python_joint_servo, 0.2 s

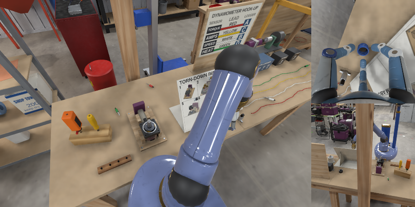R joints 47 37 -20 109 20 37 -80, 265 -393 31, 0 0 -100, 100 2 0, 46, tips 0 -31 147, 27 15 146, -27 16 146. Torso joints 593. Base. Camera 11 120 733, 59 -25 -77, -39 -92 0
arm.servo_j([0.817, 0.652, -0.343, 1.900, 0.341, 0.649, -1.392])
arm.gripper.move(0.046)
arm.move_thumb(0.000, -0.031, 0.147)
arm.move_index(0.027, 0.015, 0.146)
arm.move_middle(-0.027, 0.016, 0.146)
torso.move(0.593)
base.move(0.000, 0.000, 0.000)

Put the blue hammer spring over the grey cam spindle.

arm.servo_j([0.828, 0.672, -0.328, 1.901, 0.346, 0.627, -1.411])
arm.gripper.move(0.045)
arm.move_thumb(0.000, -0.029, 0.147)
arm.move_index(0.026, 0.015, 0.146)
arm.move_middle(-0.026, 0.015, 0.146)
